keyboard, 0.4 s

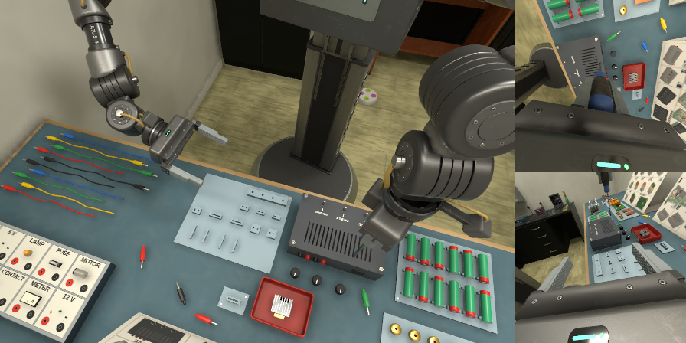R -114 552 371, 89 25 -38, -40 0 -92, 110. L 192 480 174, 0 100 0, -67 0 -74, 29. Base. Camera 719, -1 85 53, 100 2 0

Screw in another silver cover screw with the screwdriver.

L> d13 s5 q16 x29
